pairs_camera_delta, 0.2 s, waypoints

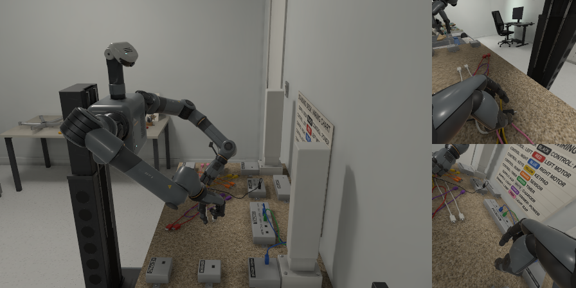R -17 266 1227, -1 92 39, 87 -19 46, 15, tips 17 25 124, 25 68 125, 6 43 75, -13 40 66. L -70 192 1742, -48 72 50, 30 -41 86, 11, tips 16 -27 123, 25 -66 125, 6 -44 75, -13 -40 67. Base. Camera 808, 0 -94 -34

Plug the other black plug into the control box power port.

R: position x=+0 y=+0 z=+0 grip=-1 thumb thumb_x=+0 thumb_y=+0 thumb_z=+0 index index_x=+0 index_y=+0 index_z=+0 middle middle_x=+0 middle_y=+0 middle_z=-1 ring ring_x=+0 ring_y=+0 ring_z=+0 | L: position x=+0 y=+4 z=+1 rotation rx=+0.0 ry=+0.0 rz=-0.1 thumb thumb_x=+0 thumb_y=+0 thumb_z=+0 index index_x=+0 index_y=+0 index_z=+0 middle middle_x=+0 middle_y=+0 middle_z=+0 ring ring_x=+0 ring_y=+0 ring_z=+0 | base forward=+0 left=+0 turn_left=+0.0
